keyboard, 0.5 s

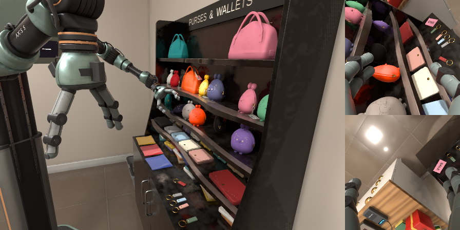R -158 140 350, 0 100 0, 42 0 91, 126, tips 0 -75 146, 12 74 147, -12 74 147. L -9 244 1056, 50 43 -75, -67 74 -2, 87, tips 0 52 145, 12 -52 146, -12 -52 146. Camera 630, 0 28 96, 100 -1 0

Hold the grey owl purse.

L> d8 f34 w54 k11 q25 j19 x9 thumb 0 -6 0 index 0 6 0 middle 0 6 0
